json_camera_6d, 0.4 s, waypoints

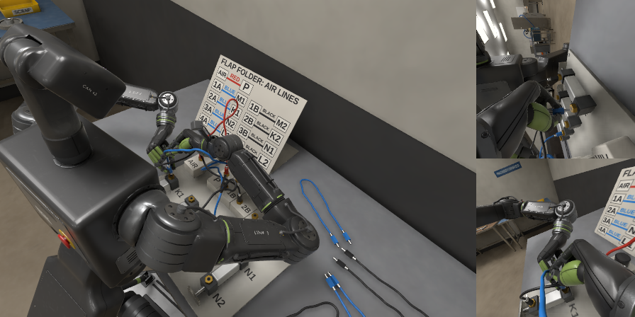R -214 -21 937, -84 46 29, -15 -71 69, 0, tips 14 40 125, 17 50 125, 6 45 63, -10 43 56, -22 42 51. L -225 32 989, 49 87 3, 74 -43 52, 0, tips 13 -36 123, 16 -58 126, 7 -45 63, -10 -43 56, -22 -42 52. Base. Camera 826, 6 -70 -71
{"right": {"position": [-0.214, -0.021, 0.937], "rotation": [-0.525, -0.535, -0.662, -0.153, -0.706, 0.692], "gripper": 0.000, "thumb": [0.014, 0.040, 0.125], "index": [0.017, 0.050, 0.125], "middle": [0.006, 0.045, 0.063], "ring": [-0.010, 0.043, 0.056], "little": [-0.022, 0.042, 0.051]}, "left": {"position": [-0.225, 0.032, 0.989], "rotation": [-0.471, 0.233, 0.851, 0.736, -0.427, 0.525], "gripper": 0.000, "thumb": [0.013, -0.036, 0.123], "index": [0.016, -0.058, 0.126], "middle": [0.007, -0.045, 0.063], "ring": [-0.010, -0.043, 0.056], "little": [-0.022, -0.042, 0.052]}, "base": [0.000, 0.000, 0.000]}

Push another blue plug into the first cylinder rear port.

{"right": {"position": [-0.217, -0.024, 0.934], "rotation": [-0.517, -0.534, -0.668, -0.155, -0.710, 0.687], "gripper": 0.000, "thumb": [0.019, 0.074, 0.107], "index": [0.023, 0.018, 0.106], "middle": [0.006, 0.045, 0.062], "ring": [-0.011, 0.043, 0.056], "little": [-0.021, 0.041, 0.052]}, "left": {"position": [-0.225, 0.040, 0.998], "rotation": [-0.484, 0.223, 0.846, 0.733, -0.425, 0.531], "gripper": 0.000, "thumb": [0.019, -0.066, 0.110], "index": [0.022, -0.026, 0.109], "middle": [0.007, -0.045, 0.063], "ring": [-0.010, -0.044, 0.055], "little": [-0.022, -0.042, 0.051]}, "base": [0.000, 0.000, 0.000]}
